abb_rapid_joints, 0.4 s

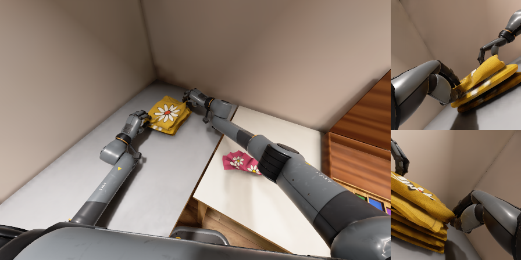R joints 55 8 -62 32 0 28 53, 733 121 849, 39 60 -70, 38 59 71, 1, tips 17 39 123, 24 56 125, 6 57 124, -13 51 121. L joints -12 28 -10 100 3 12 23, 586 291 841, 81 -22 -55, -54 13 -83, 6, tips 17 -38 122, 25 -60 124, 6 -62 124, -14 -58 121. Torso joints 623. Base. Camera 126 8 1372, 62 7 -78, 11 -99 0
T_ROB_R: MoveAbsJ [55.1,8.2,-61.7,32.4,-0.2,27.7,52.8], vmax, fine, tool0;
T_ROB_R: g_MoveTo 0.8;
T_ROB_R: Set_thumb [17.3,39.4,122.7];
T_ROB_R: Set_index [24.3,56.4,124.6];
T_ROB_R: Set_middle [5.6,57.0,124.5];
T_ROB_R: Set_ring [-12.9,51.3,121.3];
T_ROB_L: MoveAbsJ [-12.3,27.8,-10.2,100.0,2.7,11.9,22.8], vmax, fine, tool0;
T_ROB_L: g_MoveTo 6.4;
T_ROB_L: Set_thumb [16.8,-38.1,121.6];
T_ROB_L: Set_index [24.7,-60.0,123.8];
T_ROB_L: Set_middle [5.6,-61.8,123.9];
T_ROB_L: Set_ring [-13.5,-57.6,121.0];
Set_torso [622.8];
Set_base [0.0,0.0,0.0];

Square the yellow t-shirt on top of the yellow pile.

T_ROB_R: g_MoveTo 0.0;
T_ROB_R: Set_thumb [18.3,50.0,118.7];
T_ROB_R: Set_index [23.4,49.5,122.1];
T_ROB_R: Set_middle [5.6,53.8,123.4];
T_ROB_R: Set_ring [-13.0,51.2,121.3];
T_ROB_L: MoveAbsJ [-12.8,26.2,-9.7,100.7,2.1,11.0,21.9], vmax, fine, tool0;
T_ROB_L: g_MoveTo 3.6;
T_ROB_L: Set_thumb [17.2,-39.7,121.1];
T_ROB_L: Set_index [24.8,-58.0,123.3];
T_ROB_L: Set_middle [5.6,-61.3,123.3];
T_ROB_L: Set_ring [-13.7,-57.5,121.0];
